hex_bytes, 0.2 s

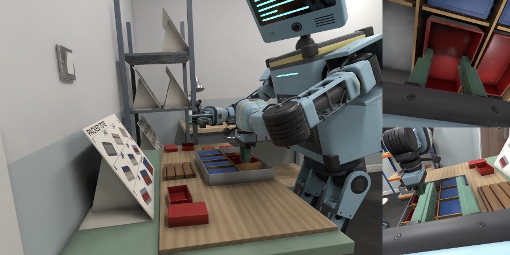R 63 151 1074, 13 0 -99, -99 0 -13, 31. L 207 295 881, 0 100 0, -13 0 99, 40. Base. Camera 344, -1 16 99, 100 5 0

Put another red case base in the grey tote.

800800800800800800B827F67F9814800800800979800800800
